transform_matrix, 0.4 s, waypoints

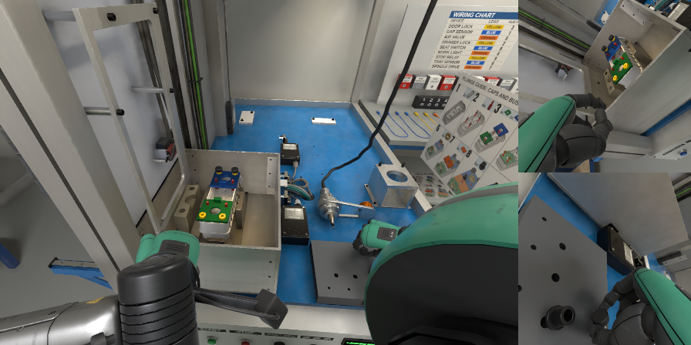R 240 -542 856, 23 -24 -94, 88 47 9, 10, tips 16 29 124, 15 64 126, 6 44 66, -10 42 59, -21 41 53. L 319 -62 1073, 26 25 -93, -83 55 -9, 0, tips 33 -78 95, 29 -110 121, 5 -40 64, -10 -37 59, -22 -38 54. Base. Head -36 36. Camera 83 -51 1437, 65 -47 -60, -58 -81 2
right matrix: -0.417 0.880 0.227 0.240 0.850 0.466 -0.244 -0.542 -0.321 0.091 -0.943 0.856; gripper: 0.010; thumb: 0.016 0.029 0.124; index: 0.015 0.064 0.126; middle: 0.006 0.044 0.066; ring: -0.010 0.042 0.059; little: -0.021 0.041 0.053
left matrix: -0.489 -0.832 0.262 0.319 -0.800 0.548 0.246 -0.062 -0.349 -0.089 -0.933 1.073; gripper: 0.000; thumb: 0.033 -0.078 0.095; index: 0.029 -0.110 0.121; middle: 0.005 -0.040 0.064; ring: -0.010 -0.037 0.059; little: -0.022 -0.038 0.054
base: 0.000 0.000 0.000
head: -0.621 0.620

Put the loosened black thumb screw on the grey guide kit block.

right matrix: -0.424 0.883 0.203 0.242 0.865 0.461 -0.199 -0.543 -0.269 0.092 -0.959 0.856; gripper: 0.015; thumb: 0.016 0.026 0.124; index: 0.016 0.068 0.126; ring: -0.010 0.042 0.058; little: -0.021 0.041 0.054
left matrix: -0.490 -0.831 0.262 0.319 -0.799 0.549 0.246 -0.063 -0.349 -0.089 -0.933 1.073; index: 0.029 -0.109 0.121; ring: -0.009 -0.038 0.060
